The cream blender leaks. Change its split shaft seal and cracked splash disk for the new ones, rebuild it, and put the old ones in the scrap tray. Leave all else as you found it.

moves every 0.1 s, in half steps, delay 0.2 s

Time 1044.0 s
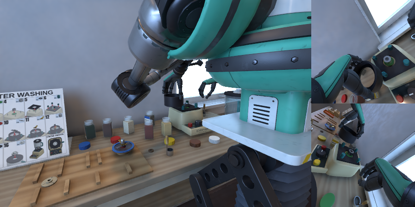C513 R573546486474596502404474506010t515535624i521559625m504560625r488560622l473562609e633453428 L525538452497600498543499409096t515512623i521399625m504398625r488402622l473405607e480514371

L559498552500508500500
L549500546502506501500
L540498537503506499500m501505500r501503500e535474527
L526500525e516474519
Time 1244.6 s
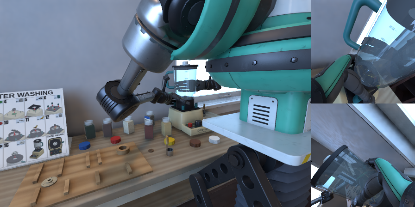C513 R541526470441500420420501559096t514482620i520610622m503610623r487609621l472605601e623487432 L538548466592538513514500401096t515519619i521387620m504387621r487387618l472389598e470522356

hold
R499502497
Rt498516503i500481505m501489502
hold
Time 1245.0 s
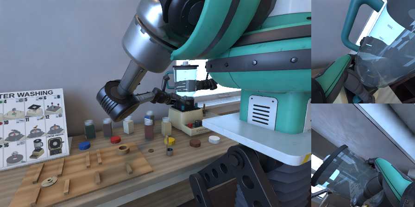C513 R541526471448500415415500552096t516482620i521610622m504610623r487609621l472605601e617490432 L538548466592538513514500401096t515519619i521387620m504387621r487387618l472389598e470522356

hold
Lt500495503i500505503m500504503r500506503l500505504
Lt500490505i500510505m500510504r500511503l500509506
R499500497 Lt500488504i500513504m500512503r500512503l500510506
Li500501500m500511501l500509505
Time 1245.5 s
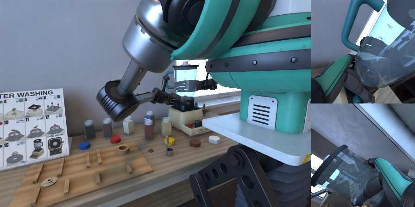C513 R541526471448500415415500552096t516482620i521610622m504610623r488608621l472605601e617490432 L538548466592538513515500401096t515515622i521390622m504391624r487393621l472394601e470522356

Lt500491503i500505502m500499501r500502501l500496498
Lt500473505i500513504m500504501r501504501l500496498
Rt496516504 Lt501453503i499526506m500510502r501506501l500499500
Lt502445501i499530506m500514501l500504502
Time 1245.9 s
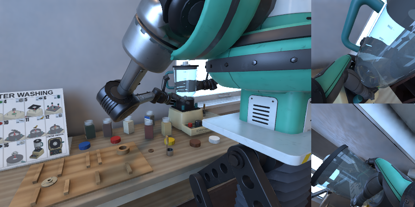C513 R541526471448500415415500552096t516482620i521610622m504610623r488608621l472605601e617490432 L537548465592538514515500401096t515511623i521392623m504395625r487397622l472395602e470522355

Lt502447500i499530506r500508501
Ll500501500
R498500496 Li499531506l499499499
hold
hold
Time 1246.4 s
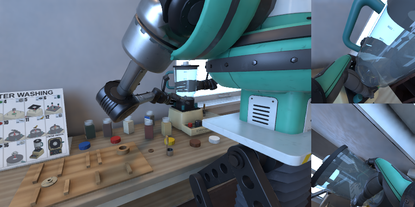C513 R541526471448500415415500552096t515480620i521609622m504609624r488607621l472605601e617490432 L537548465592538513514500401096t514510624i521392623m504396626r487397622l472396602e470522355

R499500497 Ll500499500
hold
L503500499500500500500
R498500496
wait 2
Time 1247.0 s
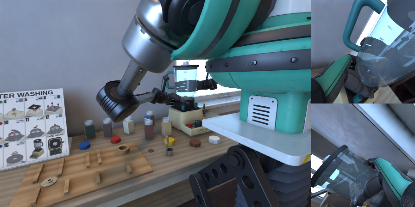C513 R541526471448500415415500552096t515480620i521609622m504609624r488607621l472605601e617490432 L537548465592538513514500401096t515509624i521392623m504396625r487397622l472395602e470522355

R499500497500504500500
R501500496500508500500
R502500497500512500500
R502500497500514500500
R503500495501516498500
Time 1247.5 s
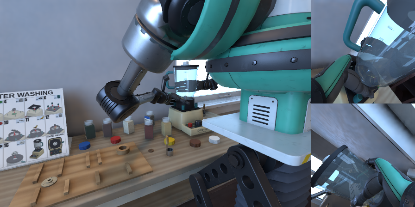C513 R541526471445499416416501555096t515480620i521609622m504609624r488607621l472605601e620488432 L538548465592538513514500401096t514509624i521392623m504396626r487397622l472395602e470522355

R502500494501516498500 Lt502449500i500533506r500508501l500501501
R502500494500516500500
R502500494500518500500
R502500494500520500500 Lr501509501l500503502
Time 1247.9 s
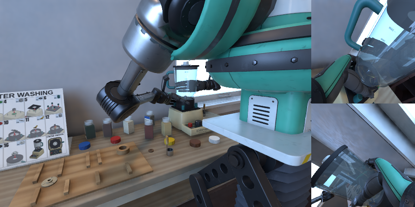C513 R541527471437500422422501563096t515480620i521609622m504609624r488607622l472605601e628486431 L537548465592538513514500401096t515509624i521392623m504396626r487397622l472395602e470522355

R503498492500520500500
R503500492500520500500t498517504i499484504m500491501r501492502
R503500492501520498500
R503500492501520498500
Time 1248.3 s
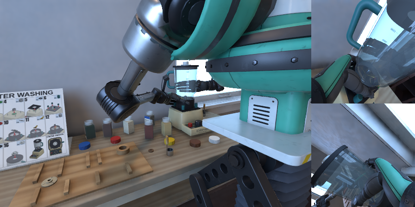C513 R542526470428499431431501572096t515480620i521609622m504609624r488607622l472605601e637484429 L537548465592538513514500401096t515510624i521392623m504396626r487398622l472396603e470522355

R503500492500520500500
R501500491500522500500
R501500491500522500500
R501500491500524500500
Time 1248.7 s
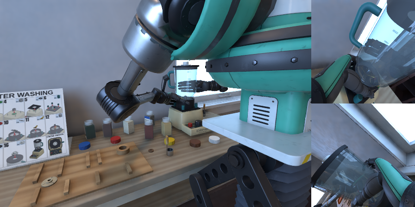C513 R542527470419500441441501581096t515480620i521609622m504609624r488607622l472605601e644484426 L537548465592538513514500401096t515510624i521392623m504396626r487398622l472396603e470522355

R501500491500524500500
R501500491501524498500
R501498491498524499500
R501498491500524500500
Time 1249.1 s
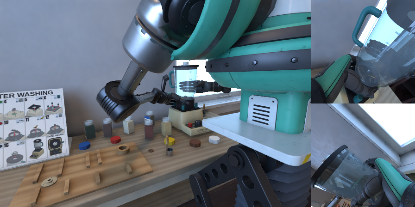C513 R543527469411500455455500589096t515480620i521609622m504609624r488607622l472605601e651485422 L537548465592538513514500401096t515510624i521392623m504396626r487398622l472396603e470522355

R501500491500524500500
R501500491500524500500e521512480
R500498490500526500500
R500498490500526500500 Lt500449500r500509502l500503501
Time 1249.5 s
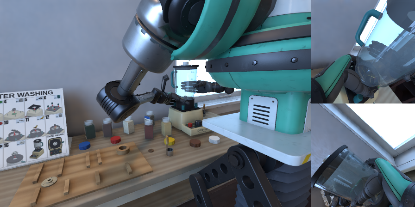C513 R543527468405500470470500595096t515480620i521609622m504609624r488607622l472605601e656488417 L537548465592538513514500401096t515509624i521392623m504396626r487398622l472396603e470522355

R500498490500526500500
R498498492500524500500 Lm501514500l500499500
R497498491500524500500 Lr500508501l499497498
R497498491500526500500
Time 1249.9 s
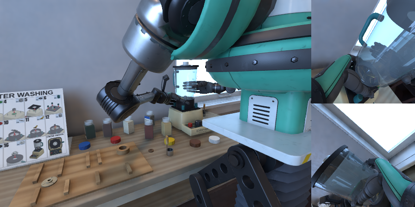C513 R544527467401500489489500599096t515480620i521609622m504609624r488607622l472605601e659491414 L537548465592538513514500401096t514509624i521392623m504396625r487398622l472397603e470522355

R497498491500526500500
R497500491500526500500
R496500492500524500500
R496500492500524500500
